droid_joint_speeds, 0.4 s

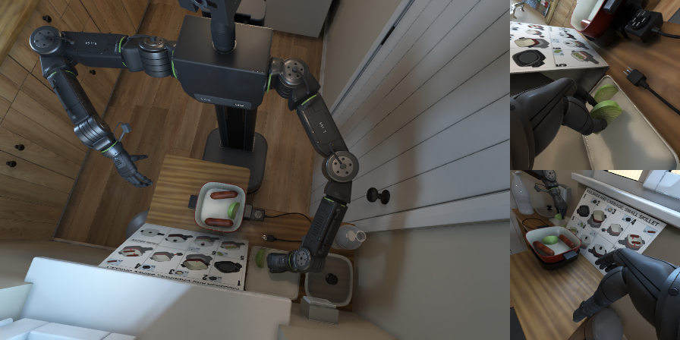R joints 110 91 -119 133 94 -41 22, 382 -227 195, -17 38 -91, 91 41 0, 81, tips 13 -10 103, 18 89 104, 3 89 105, -10 90 102, -24 88 86. L joints 81 41 -101 56 124 -56 -92, 622 275 70, 20 14 -97, -4 99 13, 15, tips 13 -21 104, 13 -58 106, 5 -38 53, -9 -35 47, -18 -35 43. Torso joints 762. Base. Camera 581 132 1007, -30 1 -95, -15 99 6

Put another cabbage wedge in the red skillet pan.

[0.00, 0.00, 0.00, 0.00, 0.00, 0.00, 0.00, 0.00, 0.000, 0.000, 0.000, 0.000, 0.000, 0.000, 0.000, 0.000, 0.000, 0.000, 0.000, 0.000, 0.000, 0.000, 0.000, 0.20, 0.21, -0.14, 0.79, -0.28, 0.25, 0.63, 1.00, 0.000, 0.000, 0.000, 0.000, 0.000, 0.000, 0.000, 0.000, 0.000, 0.000, 0.000, 0.000, 0.000, 0.000, 0.000, 0.000, 0.000, 0.000, 0.000]
